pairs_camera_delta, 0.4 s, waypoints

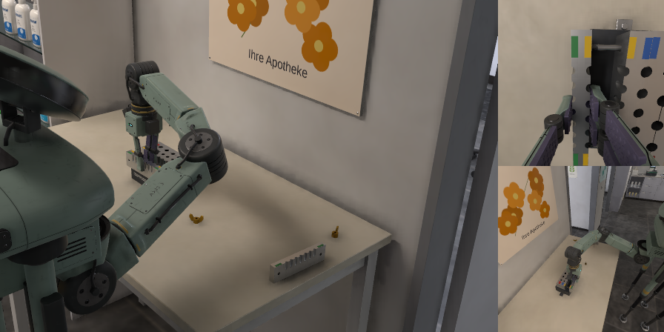R -279 -8 1714, -4 90 43, 73 -27 63, 18. Base. Camera 837, 4 -90 -44

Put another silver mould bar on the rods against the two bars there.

position x=+8 y=-4 z=+5 rotation rx=+0.0 ry=+0.1 rz=-0.1 grip=-18 | base forward=+0 left=+1 turn_left=+0.0
